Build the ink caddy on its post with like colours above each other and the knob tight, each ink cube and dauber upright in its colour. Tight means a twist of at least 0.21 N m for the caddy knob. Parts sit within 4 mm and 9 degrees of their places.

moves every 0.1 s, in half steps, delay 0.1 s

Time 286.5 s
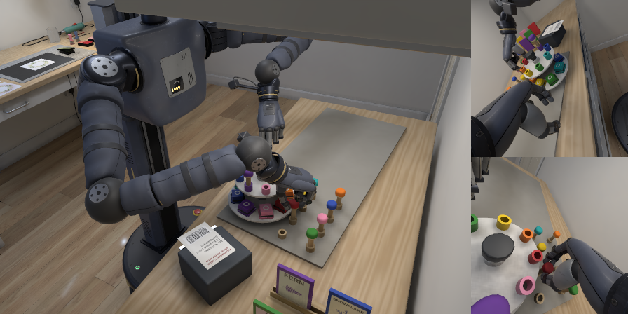C535 R529650412504600502593496535018t515529624i524561626m507562625r490540559l479540554e430621387 L516651476500600500500500600041t516481624i523426625m506425625r490459566l478462559e558589568

R500442500l500501498e510470490
R500432500
R498424502r500501499
R498422509
R490434519r499501499l500501499
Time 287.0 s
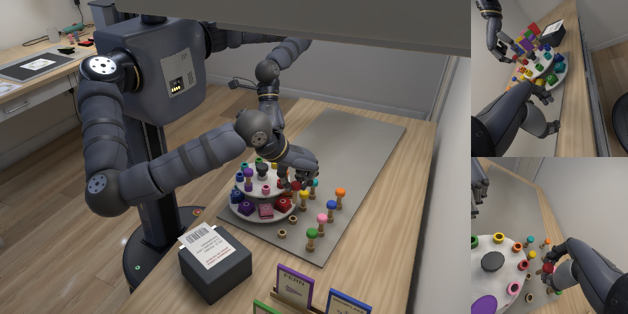C535 R529633413504600502593495535018t514529624i524561626m506562625r490541557l478541551e433613385 L516651476500600500500500600041t516481624i523426625m506425625r490459566l478462559e559589568

R475456533
R466478541
R468494538500500502500t502514496r500501499
R477504526t502516496i499491497m500494497
R489510513t503517495i498490497m500493497
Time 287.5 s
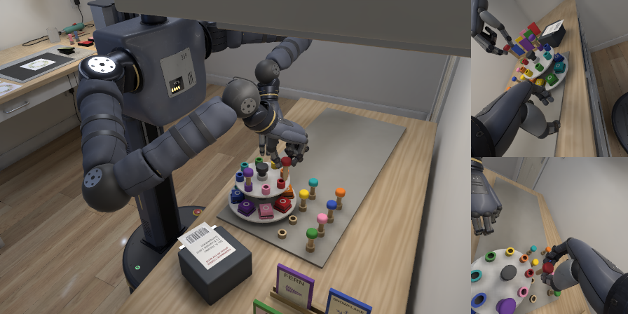C535 R522625421504600502593496535018t514529624i524561626m506562625r490542556l478542551e432611384 L516651476500600500500500600041t516481624i523426625m506425625r490459566l478462559e558589568

R497510505t502513497i499492498m500495498r500501500
R498506502
Ri499492497
hold
hold
